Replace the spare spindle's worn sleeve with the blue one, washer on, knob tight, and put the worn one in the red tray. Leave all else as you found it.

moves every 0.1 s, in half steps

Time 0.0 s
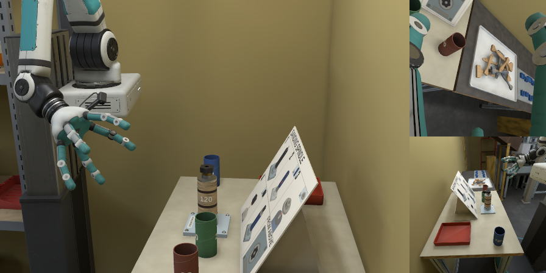C518 R437587488571553454445500416158t500410647i585472647m553573647r447573647l415472647e402459553

R501500502
R505498504503498501500t500504500i496501500m498497500r502497500l504501500
R511498509507496500500t500507500i493502500m496494500r504494500l507502500
R518498517512494499500t500510500i491503500m494492500r506492500l509503500
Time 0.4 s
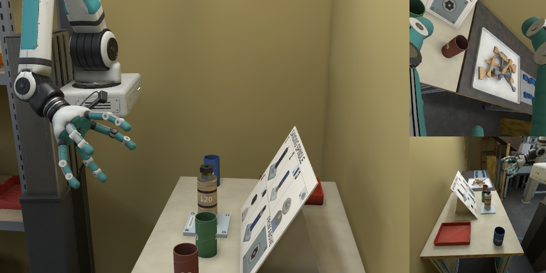C518 R439587489572555457447504415152t500416647i580474647m549568647r451568647l420474647e403459553

R526498524517490500500t500510500i491503500m494492500r506492500l509503500
R536496531521486503500t500508500i491503500m494492500r506492500l509503500
R543496539526484506500t500506500i490503500m494492500r506492500l510503500
R547498541528482510500t500505500i490504500m494491500r506491500l510504500
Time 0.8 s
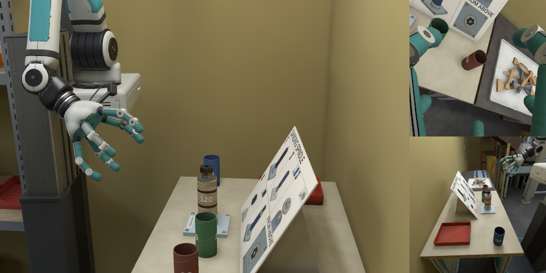C518 R447587496574563474455517412128t500427647i568478647m542558647r458558647l432478647e407457557

R548500542528480513500t500506500i490504500m494491500r506491500l510504500
R548500542526480516500t500507500i490503500m494491500r506491500l510503500
R547500541522480519500t500507500i489503500m493491500r507491500l511503500
R548500542521480520500t500508500i489503500m493491500r507491500l511503500
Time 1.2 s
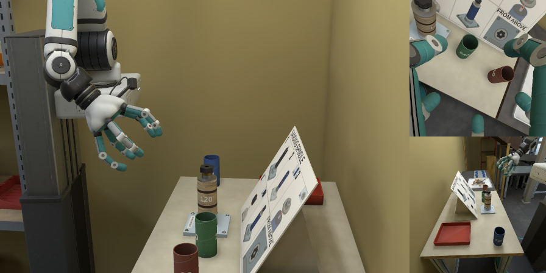C518 R457588506567574497466528410104t500435647i555482647m534547647r466547647l445482647e412455561

R548504542518480524500t500508500i489504500m493491500r507491500l511504500
R548504542515480526500t500509500i489504500m494491500r506491500l511504500
R548504542511480527500t500508500i495502500m497496500r503496500l505502500
R550506546509480528500t500509500i496501500m497496500r503496500l504501500
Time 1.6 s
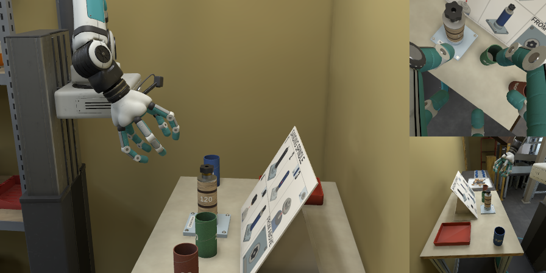C518 R466589515551585514473531409083t500446647i545485647m528538647r472538647l455485647e418454565

R550506546506480530500t500510500
R550508546501482531500t500505500
R551510547497482528500t500502499i497501499m499498499r501498499l503501499
R554510548495482528500t500502500i499500500m500500499r500500499l501500500
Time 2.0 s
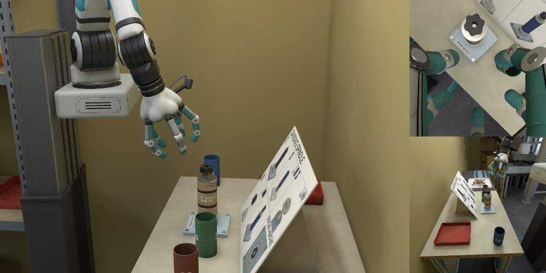C518 R477592526528594519480526405074t500453647i542486647m526536647r474536647l458486647e425454568

R555512550490482528500t500502500
R556514554486482526500
R557518556482482524500
R554518555482484520500
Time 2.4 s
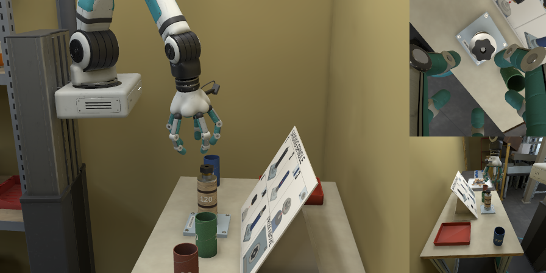C518 R489595537507599511489511401074t500455647i543486647m526536646r474536646l457486647e433455572

R550516548481486515500
R537514537484490508500
R526510528488494503500
R514504517494496502500
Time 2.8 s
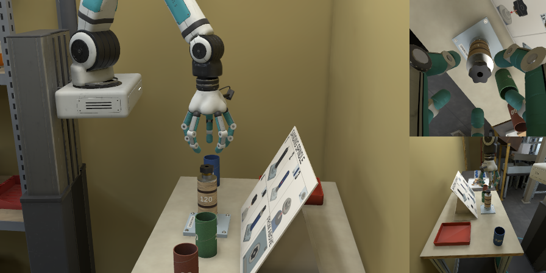C518 R496598544500600500496500400074t500455647i543486647m527536646r473536646l457486647e440456575

hold
hold
R497500499
hold
R497500499
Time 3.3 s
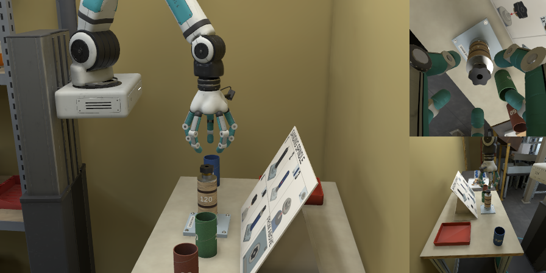C518 R497598544500600500496500400074t500455647i543486647m527536646r473536646l457486647e441456575

R494500499
hold
R497498499
hold
hold
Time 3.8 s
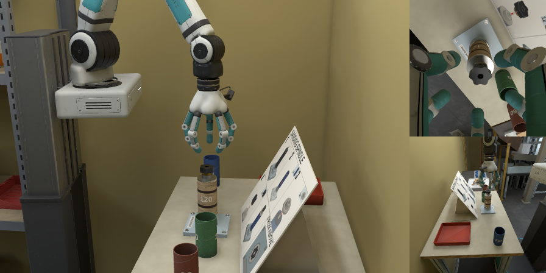C518 R496598544500600500496500400074t500455647i543486647m527536646r473536646l457486647e441456575

R494514492500502500500t500503500i497501500m499499501r501499501l503501500
R492532484500506500500t500506500i495502500m497497501r503497501l505502500
R491548480500508500500i494502499m497496500r503496500l506502499
R492556481500506500500t500506500i494502500m497495500r503495500l506502500
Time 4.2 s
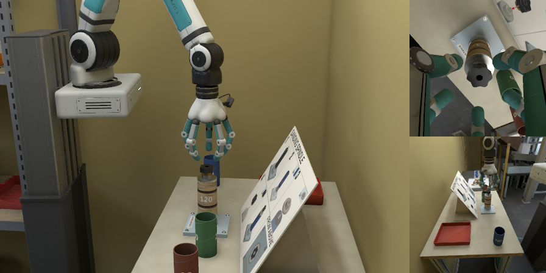C518 R495605542500600500493500400067t500460647i538487647m524534647r476534647l462487647e445459571

R494552487t500506500i495502500m497495500r503495500l505502500
R497540495t500506500i495502500m497496500r503496500l505502500
R497520499t500506500i495502500m497496500r503496500l505502500
Rt500505500i495502500m497496500r503496500l505502500
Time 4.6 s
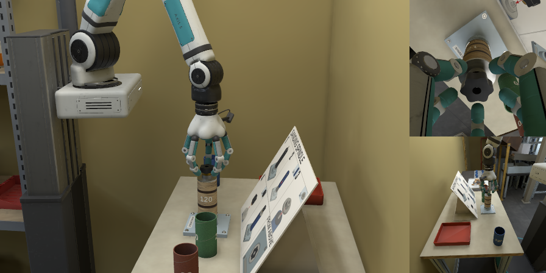C518 R495613540499600500492500400054t500467647i532490647m521529647r479529647l468489647e451463567

Rt500505500i495502500m497496500r503496500l505502500
Rt500505500i495502500m497496500r503496500l505502500
Rt500505500i495502500m497496500r503496500l505502500
Rt500505500i495501500m497496500r503496500l505501500
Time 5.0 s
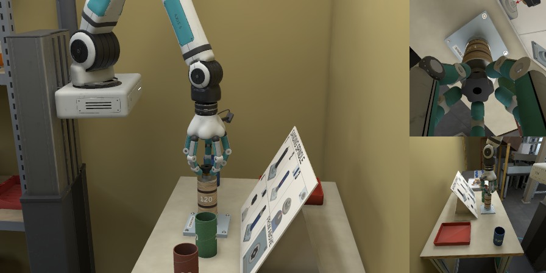C518 R494613540500600500492500400042t500473647i527492647m518524647r482524647l473492647e451463567

Rt500501500i494501500m497495500r503495500l505501500
R497500499i494502500m496495500r504495500l506502500
Ri499500499m496495499r504495499l501500499
Rt500500499i500500499m496495499r504495499
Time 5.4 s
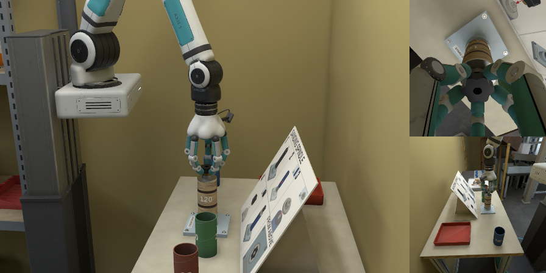C518 R494613540500600500492500400034t500473647i524493648m514519647r486519647l477492648e451463567

Rt500506497i491503496m496495497r504495497l508503496
Rt500514493i480507490m490487491r510487491l520507490
Rt500521490i471509483m484479484r516479484l528510484
Rt500522488i469509480m483477481r517477481l530509481
Rr516477482l529508482
Rm483476482
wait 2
R500496500
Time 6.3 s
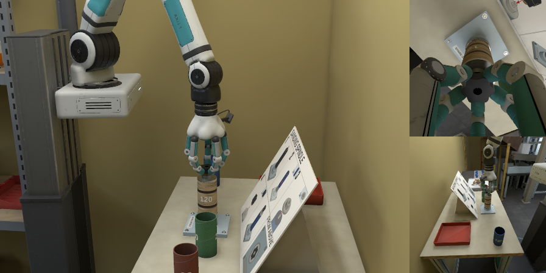C518 R494614540500600500492500400029t500476646i522494646m513518646r487517646l479494646e451463567

R500494500
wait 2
R499494498500484500500i469507481m484476482l529507482
R499494498500464500500
R500494500499434498500
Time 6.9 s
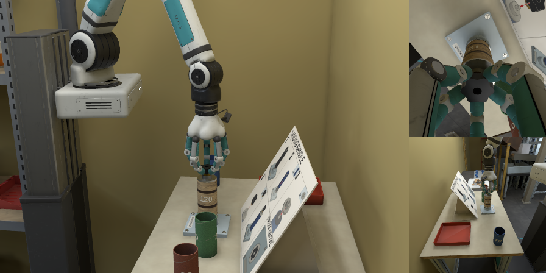C518 R494614540499600500504500400029t500475646i522495647m512518646r487517646l479492646e451463567

R500494500499410498500
R497494499500398500500i469505481r518479483l529510482
R497494499500394500500
R497494499500394500500
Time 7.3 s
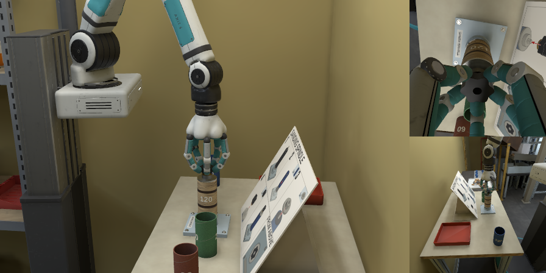C518 R495614540500600500569500427029t500475646i522495647m512518646r487517646l479492646e451463567

R497494499500394500500
R497494499500394500500i468504481m486475482
R497494499500394500500
R497494499500394500500
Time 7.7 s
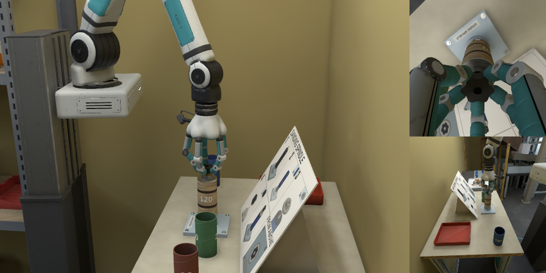C518 R495613540500600500600500497029t500475646i523494647m513517646r487517646l479493646e451463567

R497494499500394500500
R497494499502394499500
R497496499502394499500
R499496498499396498500i467504480l528509482
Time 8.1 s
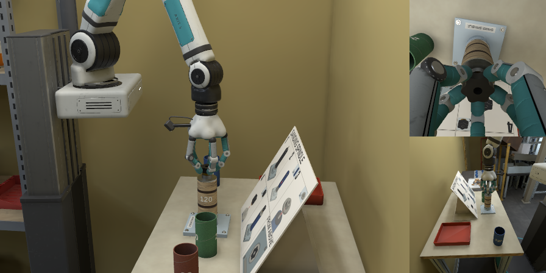C518 R495613540500600501573500568029t500476646i523494647m513518646r488517646l479493646e451463567

R499494498499394498500
R499494498500394500500
R499496498500394500500
R499494498500394500500
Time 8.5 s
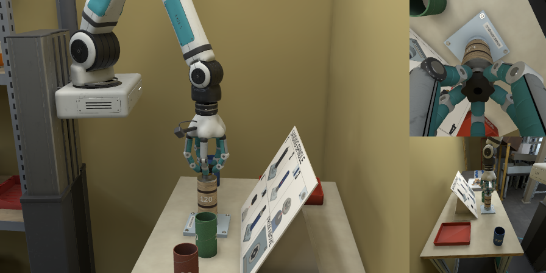C518 R495613540499600500505500600029t500476646i522494647m513517646r488517646l479493646e451463567

R498494497502394499500
R498496497502394499500
R499494498499402498500
R499494498499438498500
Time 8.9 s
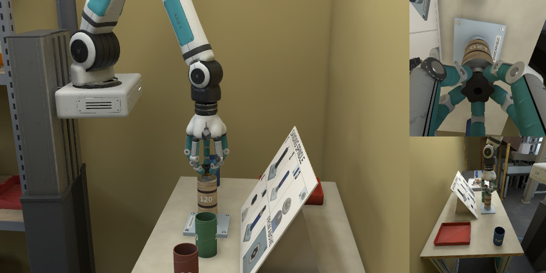C518 R494613540500600500434500575029t500475646i522494647m513517646r488517646l479494646e451463567

hold
hold
R501496497500500500500
hold
R497498499
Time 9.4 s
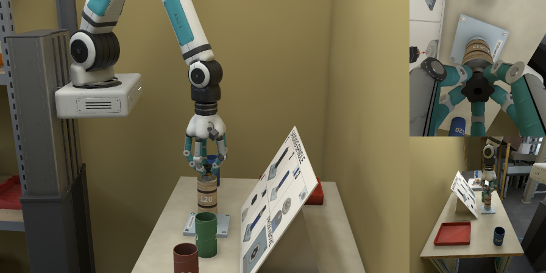C518 R494613540500600500427500568029t500476646i522494647m513517646r488517646l479494646e451463567

hold
Ri467503479r516478483
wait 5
Rt500520490i468505480m486477483r515479485l527507483
R499496498t500510495i484502492m493488493r507490493l514504493
R501496497500502500500t500500499i499500500m500499500r500499500l501500500
R501496497500506500500t500499500i501500500m500501500r500501500l499500500
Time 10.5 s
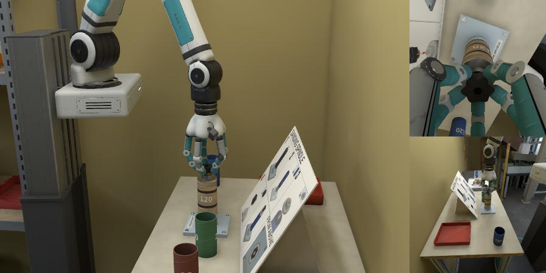C518 R494613540500600500427500569031t500474646i523493647m514518647r487518646l478494647e451463567

R499496498500510500500
R499498498500522500500t500499500i500499499m500500499r500500499l500499499
R499498498500540500500i501499499m500500499r499500499l500499499
R499498498500568500500t500496499i504498499m502503499r497502499l497498499
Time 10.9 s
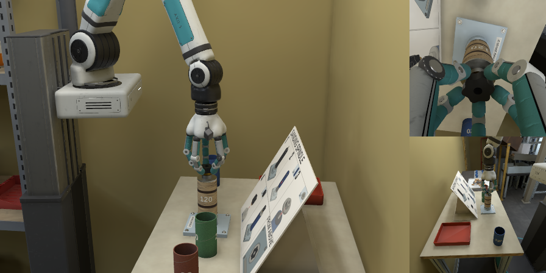C518 R495613540500600500440500580035t500473646i524493647m515520647r487521646l475494647e451463567

R499498498500592500500t500497499i503499500l497497499
R497498499500602500500t500499500r497501499
R497498499500604500500l499499500
R498498501500604500500r500499500
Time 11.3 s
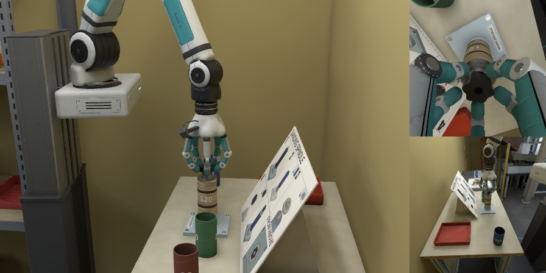C518 R495613540500600500508500600041t500471646i527492647m517522646r483522645l473491646e451462567

R498500501500604500500i501500500r500501501
R498500501500604500500i502499500m501501501l499500501
R497498499500606500500r499502501
R497498499500606500500t500499500m501501500
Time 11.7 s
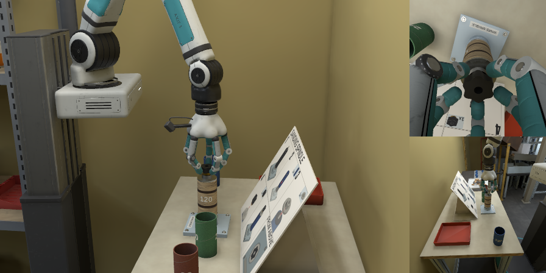C518 R495613540500600500575500566042t500471646i528491647m517523647r483523646l472491647e451463567

R497498499500604500500m500501500
R498498501500604500500
R498498501500604500500
R498500501500604500500
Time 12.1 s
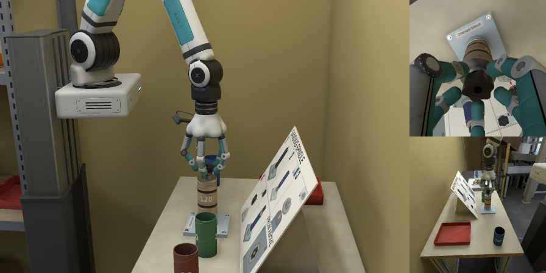C518 R495613540500600500600500495043t500470646i529491647m517524646r483524647l472491647e451462567

R497500499500604500500
R499498498500606500500
R497498499500606500500
R498498501500604500500
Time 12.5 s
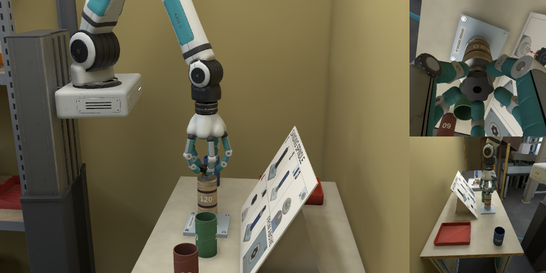C518 R495613540500600500567501426043t500470646i529491647m517524647r483524647l472491647e451463567

R498498501500604500500
R499498498499604498500
R497498499499604498500
R497498499500604500500
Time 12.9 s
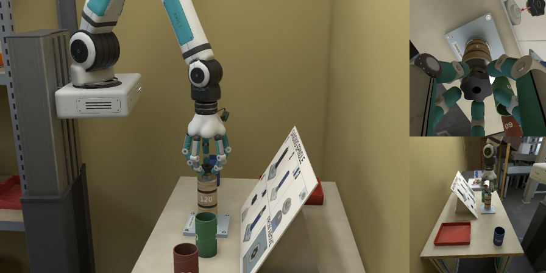C518 R495613540500600500497500400043t500470646i529491647m517524647r483524647l472491647e451462567

R498500501500606500500
R498500501500606500500
R498498501500604500500
R497498499500604500500
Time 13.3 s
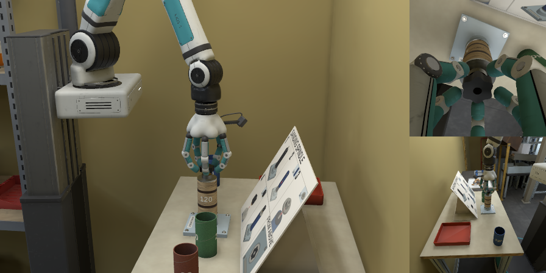C518 R495613540500600500428500431043t500470646i529491647m517524647r483524647l472491647e451462567

R497498499500604500500
R497498499500604500500
R497498499500604500500
R498500501500604500500
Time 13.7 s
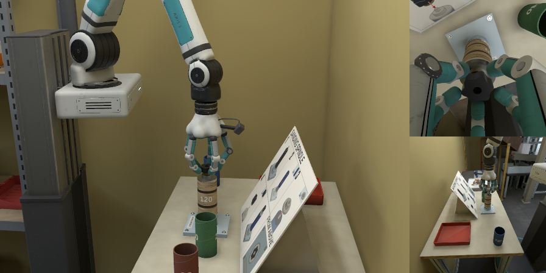C518 R494613540500600500400500501043t500470646i529491647m517524647r483524647l472491647e451462567

R498500501500578500500
R500498500500536500500
hold
R497498499
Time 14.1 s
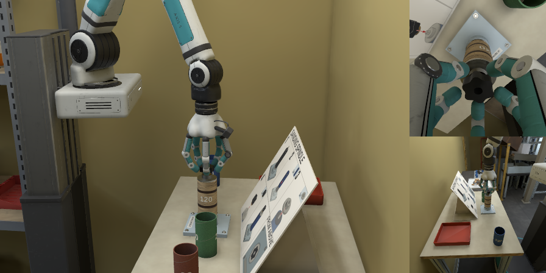C518 R495613540500600500406500535043t500470646i529491647m517524647r483524647l472491647e451462567

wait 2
Rt500501501i498501500m499498500r501498500l503501500
R498500501500498500500t500504501i495502500m497496500r503496500l505502500
R498500501500496500500r503496500l505502500
R497498499500490500500t500506500i495501500m497496500r503496500l506502500
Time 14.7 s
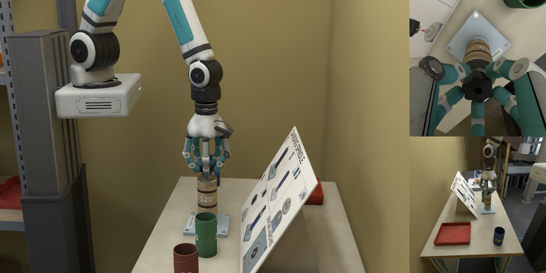C518 R495613540500600500406500534037t500473647i525492647m516521647r485521647l476492647e451463567

R499498498500478500500t500506500i495501500m500500499r503495500l506501500
R499498498499460498500t500506500i495502500m500500499r501500500l501500500
R499498498499432498500t500501500i497501500r501500499
R497500499500410500500t500506496i491502495m494491496r508490494l511504494
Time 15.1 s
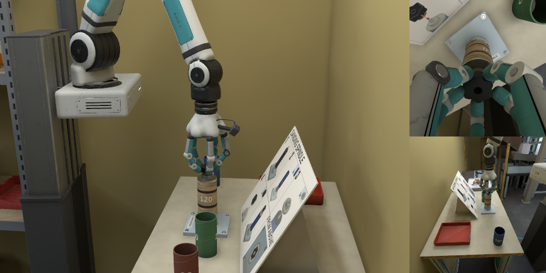C518 R495613540500600500400500504035t500477648i522493648m515521646r483521648l477492648e451462567

R497500499500398500500t500512493i484504490m489485492r514483489l520507489
R497498499500396500500t500517490i478506486m486481488r518479485l525509485
R497498499500396500500m486483489
R497498499500394500500t500516492i479507488r517481486
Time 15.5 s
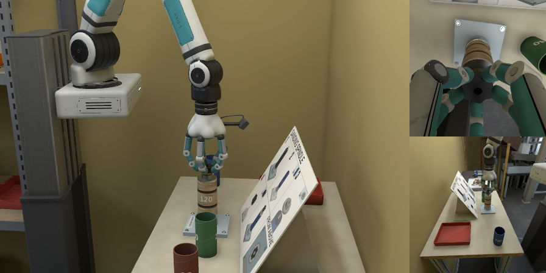C518 R495613540500600500425500434030t500479646i521493646m515518645r484519647l479492647e451462567

R499496498500394500500l523509486
R499496498500396500500m485484489
R499498498502396499500
R498496497502394499500
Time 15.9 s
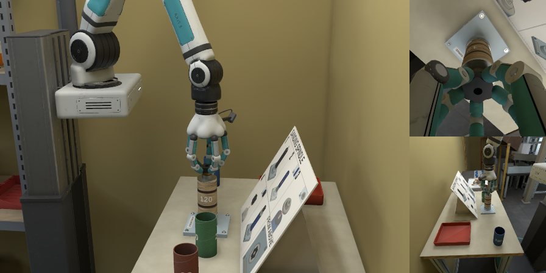C518 R495613540500600500492500400030t500479646i521493646m514519646r484519647l479493647e451462567

R498496497500394500500
R499498498500396500500
R499498498500396500500
R499496498500396500500
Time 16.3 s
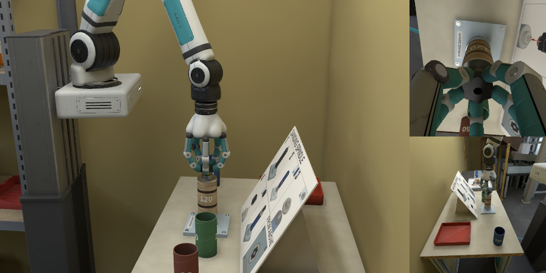C518 R494613540500600500564500423030t500479646i521493646m514518646r484518647l479492647e451462567

R499496498500394500500
R499498498502394499500m484485488r518482486
R499498498502396499500
R501496497500396500500
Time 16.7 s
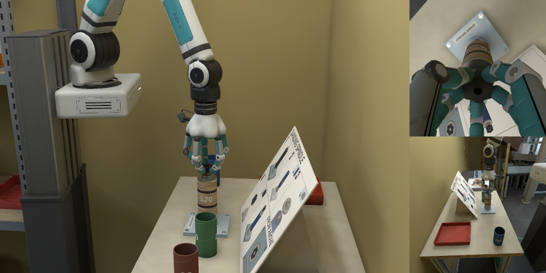C518 R494613540500600500599500490030t500479646i521493646m514519646r485519647l479493647e451462567

R502496499500396500500
R500498500500396500500
R500498500499394498500
R500496500500394500500
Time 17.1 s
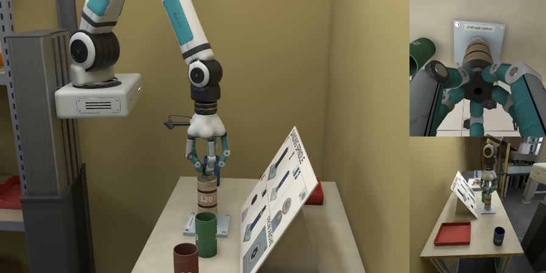C518 R494613540500600500578500562030t500479646i521493646m514519646r485519647l479493647e451462567

R500496500500396500500i479506487m483485488
R500498500500396500500
R500498500500396500500
R500496500500394500500
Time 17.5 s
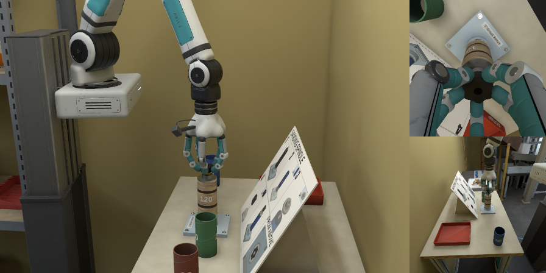C518 R494613540500600500513500599030t500479646i521493646m514519646r485519647l479493647e451462567

R500496500500394500500m482485488r518482487l522510487
R498498501500396500500
R498498501500396500500
R498498501500422500500
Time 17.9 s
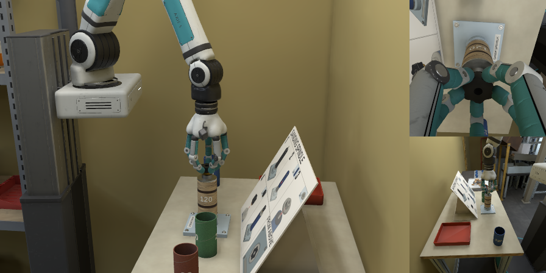C518 R495613540500600500440500580030t500479646i521493646m514519646r484519647l479493647e451462567

R498498501500464500500
Rt500512493i482504490m483488490r516484489l520508489
Rt500510495i486503493m485490492r514487491l517507491
Rt500509495m487489492r513487491l516506492
Rt500505498i493502497m493495497r507494497l508503497
Rt500501500i499500500m499500500r500499500l501500500
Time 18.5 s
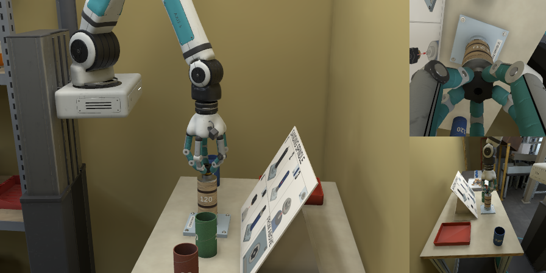C518 R495613540499600500428499569031t500478646i521493646m515519646r484519647l479493647e451462567

R497498499499504498500t500500499i500500499m500501500r500501500l500500499
R497498499500506500500t500500499i500500499l500500499
R498500501500516500500t500499499i500500499m500501499r500500499l500500499
R498500501500532500500t500499500i501500500r500501500l499500500
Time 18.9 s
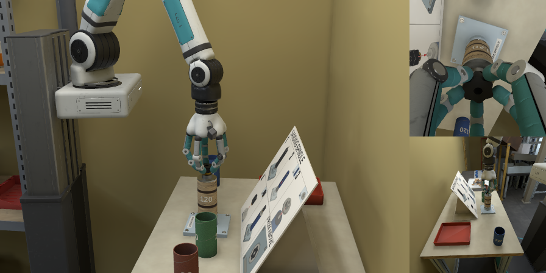C518 R495613540500600500432500573035t500477646i523492646m516520646r483521647l477492647e451462567

R497498499500556500500t500494500i505499500m502505500r497504499l495498500
R497498499500582500500t500494500i507499500m503506500r498504499l494498500
R498498501499600498500i506499500
R498498501500604500500i502499500m501502500r500501500
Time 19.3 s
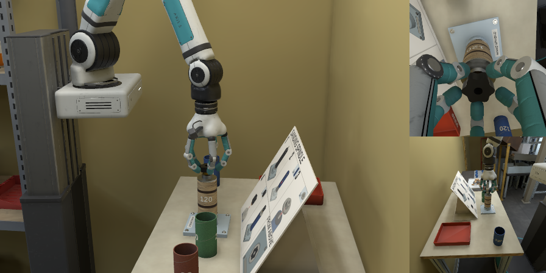C518 R495613540500600500481500598045t500471646i528491646m519526646r482524646l472491647e450462567

R498498501500604500500m499499500r501500500
R497500499500604500500
R497500499500604500500
R497498499500606500500
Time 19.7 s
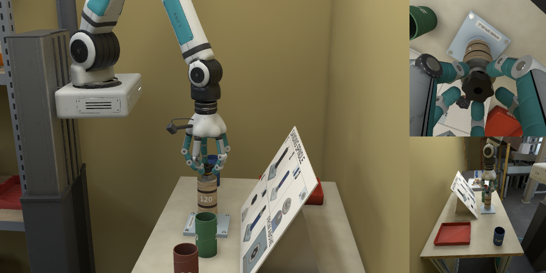C518 R494613540500600500555500584044t500470646i529491646m518525646r482524646l471490647e450462567

R500498500500606500500
R498498501500604500500
R498500501500604500500
R497500499500604500500
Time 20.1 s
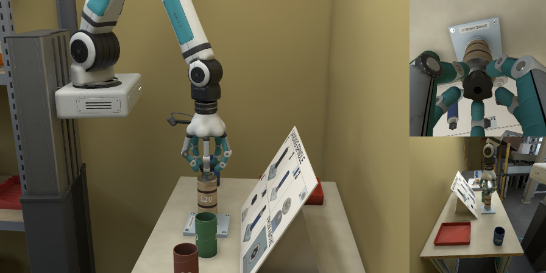C518 R495613540500600500598500521044t500470646i529491646m518525646r482524646l471490647e450462567

R497498499500604500500
R497498499500604500500
R498498501500604500500
R500500500500604500500
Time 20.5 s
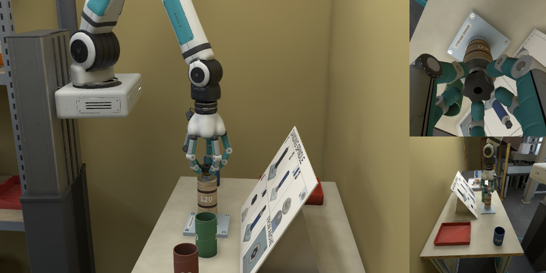C518 R494613540500600500585500447044t500470646i529491646m518525646r482524646l471490647e451462567

R499498498500604500500
R497498499500604500500
R497498499499606498500
R498500501499606498500
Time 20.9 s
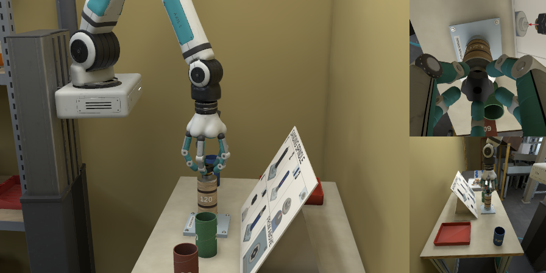C518 R495613540500600500524500403044t500470646i529490646m518525646r482524646l471490647e450462567

R498500501500604500500
R497498499500604500500
R497498499500604500500
R497498499500604500500
